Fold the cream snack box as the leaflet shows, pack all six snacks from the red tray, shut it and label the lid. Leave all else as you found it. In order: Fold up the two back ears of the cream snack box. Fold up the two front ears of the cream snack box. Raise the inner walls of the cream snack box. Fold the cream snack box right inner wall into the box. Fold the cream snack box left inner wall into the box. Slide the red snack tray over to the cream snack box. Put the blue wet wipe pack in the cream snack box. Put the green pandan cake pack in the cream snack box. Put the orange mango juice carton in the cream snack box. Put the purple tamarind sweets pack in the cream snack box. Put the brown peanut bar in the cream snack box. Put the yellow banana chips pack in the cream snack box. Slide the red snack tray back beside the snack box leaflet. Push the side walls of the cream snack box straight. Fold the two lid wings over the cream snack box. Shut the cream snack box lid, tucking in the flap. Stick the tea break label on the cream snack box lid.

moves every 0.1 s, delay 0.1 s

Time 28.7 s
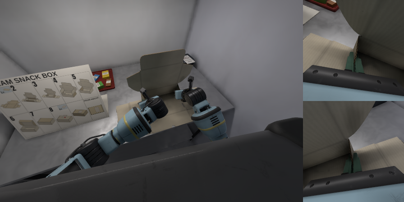C553 R547625364490565575599501512002e585617258 L490626347466565568589499545002e446602266 E489553

R503505502497488499514 L497502498497513499514
R507504504496475498520 L492501497495526499519
R510502504495469497500 L490499496494532499500
R513493502496469498500 L489494493495532499500e446496494
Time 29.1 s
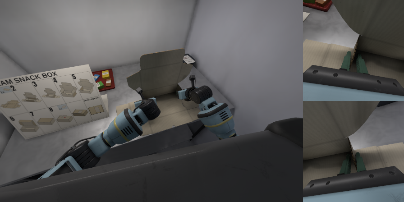C553 R550626365471569566591499541022e598611262 L488626346488568572599500517021e432604264 E489553

R520483495497471498500 L488484484496529500500e447491494
R526474487498472497500 L489475474496528502500e450487494
R527474479501467491500 L493474467495533509500e454480498
R526480473505460484500e534468502 L497480463495540516500e458473504
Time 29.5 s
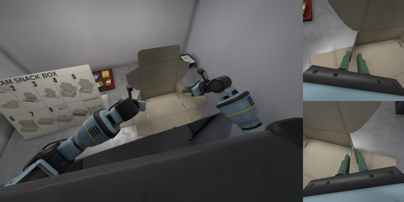C553 R559617359451574547564495576022e615597265 L483617336515573567596505473021e410599262 E489553

R524486471508457480500 L500486463494544521500
R522489471510456480500 L500490464494544523500
R519494473510455480500 L502494467495544523500
R516500475509455481514 L503500470496545522515
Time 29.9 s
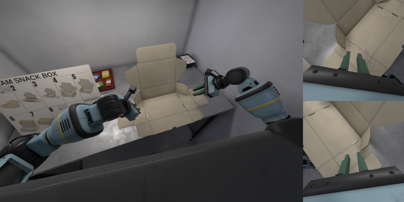C553 R568612347452584524501473596022e626585265 L483612321527584548555527421021e399586267 E489553

R511507477509453482500 L505507474496548521500
R508513477509451482524 L507513477496550520528
R505518478509449483500 L509518480497552519500
R502522480508448484513 L511522482497552518513
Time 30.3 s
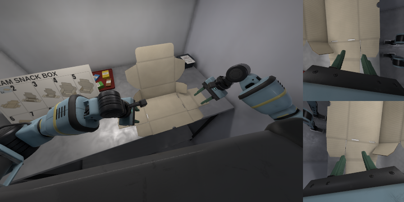C553 R572617337465594505431471566050e628580268 L485617311527593524479530407049e398577273 E489553

R501524483508449485500 L511524484497551517500
R501524484507450485512 L510523486497550517513
R501523485507450485500 L508523487497550516500
R500521486507454487500 L507521489498546515500
